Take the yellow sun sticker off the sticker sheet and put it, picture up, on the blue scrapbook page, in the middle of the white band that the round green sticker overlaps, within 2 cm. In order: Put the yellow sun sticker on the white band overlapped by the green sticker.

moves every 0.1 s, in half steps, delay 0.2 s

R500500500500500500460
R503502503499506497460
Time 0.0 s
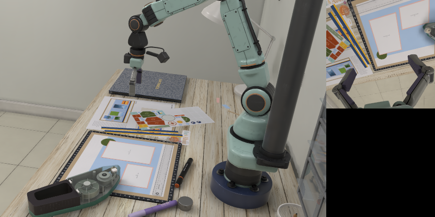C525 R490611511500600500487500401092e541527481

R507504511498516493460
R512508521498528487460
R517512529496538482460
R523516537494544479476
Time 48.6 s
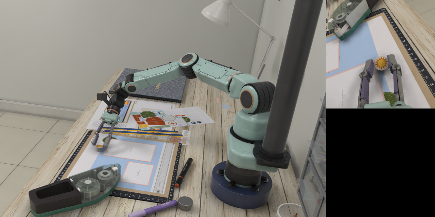C525 R463657504477556421404501529028e530596527

R489514490
R495510496500502500500
hold
hold
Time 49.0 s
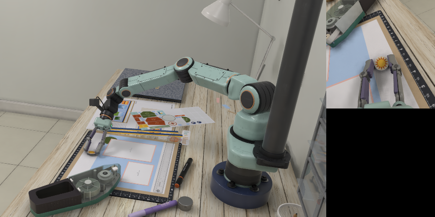C525 R460659500476556421405501530028e528598525

hold
R500502500500500500507
hold
R500500500
hold
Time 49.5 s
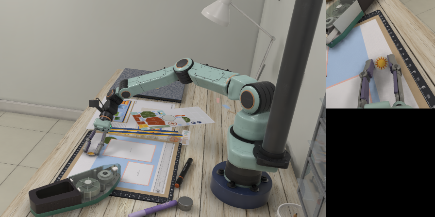C525 R459660500475556421405500530028e528598525

R500500500
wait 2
R500496500
R500490500
hold
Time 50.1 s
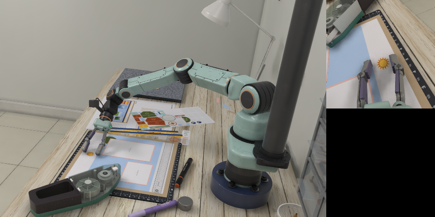C525 R459660500475556421405501530035e528598525

hold
hold
hold
R498498499500500500473
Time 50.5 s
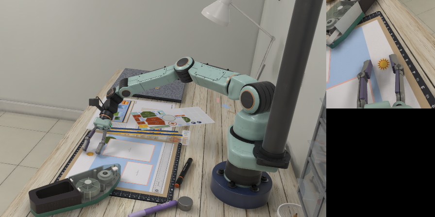C525 R459658500475556421405501530035e529597526

R497498501
R495500502
hold
R497504501
R497506501
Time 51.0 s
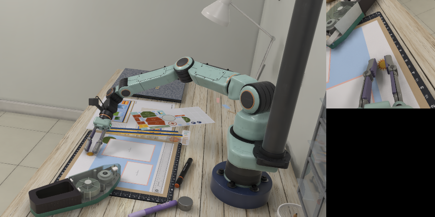C525 R459658501475556421405501530006e528597525

R500508500
hold
R500506500
hold
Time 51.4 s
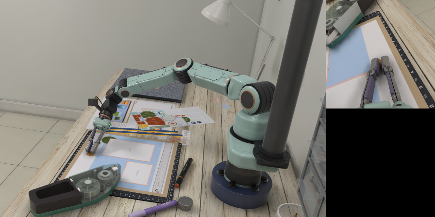C525 R459659501475556421405501530006e528598525

hold
R500502500
hold
hold
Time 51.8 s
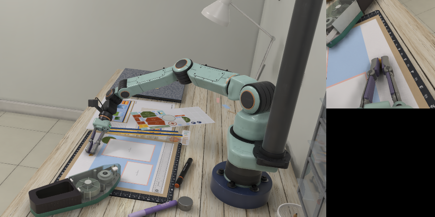C525 R459660501475556421405500530006e528598525

R500496500
R500486500502500501539
R501462503504500499500
R502436507509500499500
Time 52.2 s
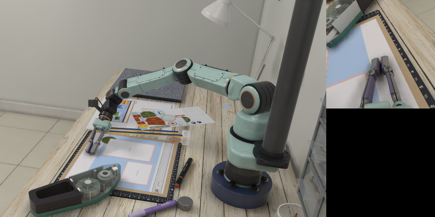C525 R459659501475556421405501530006e528598525

R504412514514500496500
R506396519519500494500
R507398523519500494500
R509410524516500495500
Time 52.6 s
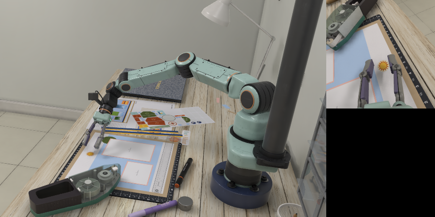C525 R459650502476560424405500530045e530588527

R506438519
R505464510505500498500
hold
hold
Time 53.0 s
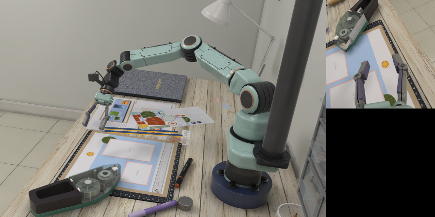C525 R460637505477567429405500530045e532578526

hold
hold
hold
hold
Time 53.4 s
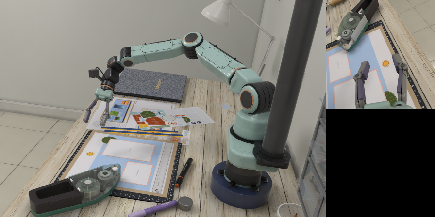C525 R460636505477567429405500530045e532577526

hold
hold
hold
hold
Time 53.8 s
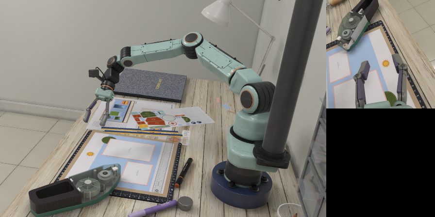C525 R460636505478567429405500530045e532577526

hold
hold
hold
hold
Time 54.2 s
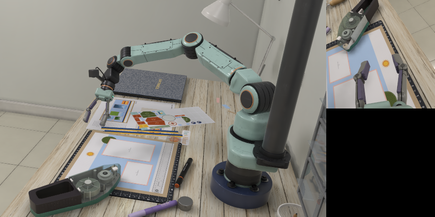C525 R460636505478567429405500530045e532577526

done
